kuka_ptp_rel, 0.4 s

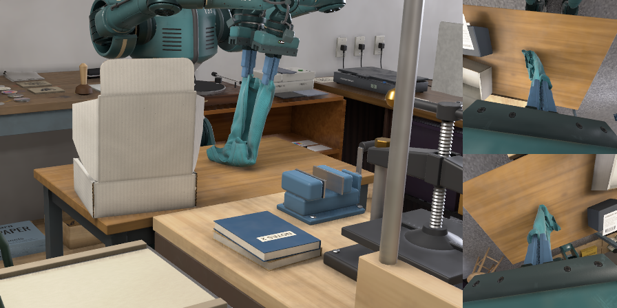R joints 111 -1 -103 63 117 -98 -112, 479 24 240, -12 -12 -99, -12 -98 13, 3. L joints 111 30 -92 116 106 -81 79, 369 37 239, 9 -14 -99, 12 98 -13, 4. Torso joints 419. Base. Camera 1969 -1110 561, -79 55 -27, 56 83 4

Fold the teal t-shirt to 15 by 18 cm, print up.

R: PTP_REL {A1 1.94, A2 5.90, A3 1.99, A4 5.42, A5 0.44, A6 -0.84, A7 0.23}
R: GRIP(3.8)
L: PTP_REL {A1 2.01, A2 -5.83, A3 1.85, A4 -4.65, A5 2.52, A6 -2.37, A7 1.56}
L: GRIP(4.3)
